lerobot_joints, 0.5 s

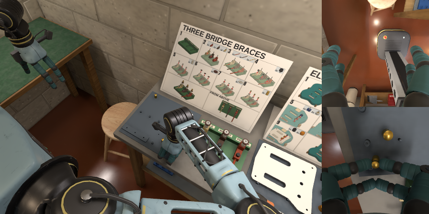R joints 63 65 -88 120 69 -77 62, 380 -242 856, 0 0 -100, 100 -9 0, 7, tips 19 -11 109, 19 12 109, -19 6 107, -19 -6 108. L joints -7 127 13 140 -62 65 -39, 318 250 1047, 0 0 -100, 0 -100 0, 112, tips 19 66 131, 19 -66 131, -19 -66 131, -19 66 131. Torso joints 731. Base. Camera 93 -344 1553, 51 29 -81, 52 -86 2
{"right_j1.pos": 63.5, "right_j2.pos": 65.2, "right_j3.pos": -88.0, "right_j4.pos": 119.8, "right_j5.pos": 69.1, "right_j6.pos": -76.8, "right_j7.pos": 62.3, "right_grip.pos": 6, "right_thumb_x.pos": 18.6, "right_thumb_y.pos": -11.4, "right_thumb_z.pos": 109.0, "right_index_x.pos": 18.6, "right_index_y.pos": 11.9, "right_index_z.pos": 108.8, "right_middle_x.pos": -18.6, "right_middle_y.pos": 6.2, "right_middle_z.pos": 107.5, "right_ring_x.pos": -18.6, "right_ring_y.pos": -6.1, "right_ring_z.pos": 107.6, "left_j1.pos": -7.2, "left_j2.pos": 126.6, "left_j3.pos": 13.0, "left_j4.pos": 140.3, "left_j5.pos": -62.3, "left_j6.pos": 65.2, "left_j7.pos": -39.3, "left_grip.pos": 100, "left_thumb_x.pos": 18.6, "left_thumb_y.pos": 66.1, "left_thumb_z.pos": 131.0, "left_index_x.pos": 18.6, "left_index_y.pos": -66.1, "left_index_z.pos": 131.0, "left_middle_x.pos": -18.6, "left_middle_y.pos": -66.1, "left_middle_z.pos": 131.0, "left_ring_x.pos": -18.6, "left_ring_y.pos": 66.1, "left_ring_z.pos": 131.0, "t1.pos": 731.3, "forward.pos": 0.0, "left.pos": 0.0, "turn_left.pos": 0.0}

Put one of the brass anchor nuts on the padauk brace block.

{"right_j1.pos": 69.5, "right_j2.pos": 68.9, "right_j3.pos": -83.7, "right_j4.pos": 117.8, "right_j5.pos": 77.6, "right_j6.pos": -81.8, "right_j7.pos": 29.0, "right_grip.pos": 0, "right_thumb_x.pos": 18.6, "right_thumb_y.pos": -7.9, "right_thumb_z.pos": 107.1, "right_index_x.pos": 18.6, "right_index_y.pos": 6.6, "right_index_z.pos": 105.7, "right_middle_x.pos": -18.6, "right_middle_y.pos": 3.6, "right_middle_z.pos": 105.5, "right_ring_x.pos": -18.6, "right_ring_y.pos": -3.6, "right_ring_z.pos": 105.6, "left_j1.pos": -7.2, "left_j2.pos": 126.6, "left_j3.pos": 13.1, "left_j4.pos": 140.3, "left_j5.pos": -62.3, "left_j6.pos": 65.2, "left_j7.pos": -39.2, "left_grip.pos": 100, "left_thumb_x.pos": 18.6, "left_thumb_y.pos": 66.1, "left_thumb_z.pos": 131.0, "left_index_x.pos": 18.6, "left_index_y.pos": -66.1, "left_index_z.pos": 131.0, "left_middle_x.pos": -18.6, "left_middle_y.pos": -66.1, "left_middle_z.pos": 131.0, "left_ring_x.pos": -18.6, "left_ring_y.pos": 66.1, "left_ring_z.pos": 131.0, "t1.pos": 731.2, "forward.pos": 0.0, "left.pos": -0.1, "turn_left.pos": 0.0}
